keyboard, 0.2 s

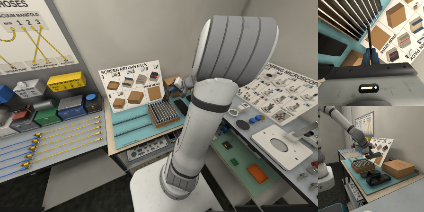R 84 450 571, -54 70 46, -76 -64 9, 6. Base. Head -23 46. Camera 612, 0 72 69, 100 0 0

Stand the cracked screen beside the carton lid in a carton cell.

> a15 r2 s14 k2 q5 l6 x1
